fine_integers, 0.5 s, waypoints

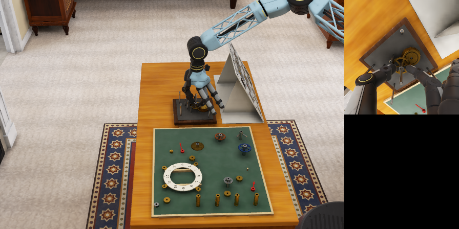R 834 -178 71, 0 0 -100, -89 45 0, 23, tips 0 -25 176, 30 123 159, 0 21 178, -30 121 160. Camera 600 1388 1205, 17 -78 -61, -98 -21 -1
83428,-17842,7057,16435,-26739,-21,2324,0,-2528,17583,3034,12306,15851,0,2126,17831,-3034,12115,16024

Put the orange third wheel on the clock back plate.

83409,-17785,9156,16434,-26738,-21,2204,0,-2453,17587,3034,12459,15695,0,2131,17832,-3034,12576,15568
